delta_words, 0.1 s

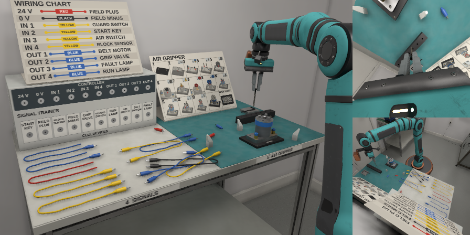R 344 321 1233, 0 100 0, -99 0 10, 9. Base. Camera 485, 1 35 94, 100 -2 0

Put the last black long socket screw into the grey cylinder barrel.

R left 6 up 22 near 65 cw 8 close 9 B500500500
